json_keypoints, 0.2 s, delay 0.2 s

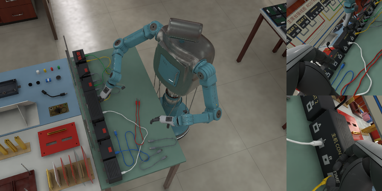R 564 -195 75, 2 -22 -98, 98 19 -2, 8, tips 18 30 107, 18 64 109, 6 43 75. L 421 254 183, 19 -23 -96, -61 73 -29, 96, tips 15 12 123, 21 -106 124, 4 -106 125. Base. Camera 1080 770 1795, -37 -40 -84, -77 63 4
{"right": {"points": [561.8, -168.7, 192.2, 550.3, -197.2, 75.3, 578.0, -192.0, 74.7], "thumb": [17.9, 30.4, 107.0], "index": [17.7, 63.9, 109.3], "middle": [6.2, 43.3, 74.9]}, "left": {"points": [398.8, 281.6, 297.5, 386.0, 297.1, 165.7, 456.9, 211.8, 199.9], "thumb": [15.1, 12.0, 123.1], "index": [21.2, -105.7, 124.2], "middle": [4.1, -106.2, 125.3]}, "base": [0.0, 0.0, 0.000]}

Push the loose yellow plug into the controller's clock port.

{"right": {"points": [561.9, -168.8, 192.2, 507.2, -205.5, 76.3, 621.2, -183.9, 73.8], "thumb": [16.3, -10.9, 123.3], "index": [20.2, 101.7, 124.8], "middle": [3.8, 104.4, 125.1]}, "left": {"points": [398.7, 281.7, 297.4, 385.9, 297.2, 165.6, 456.8, 211.9, 199.8]}, "base": [-0.2, 0.0, 0.000]}
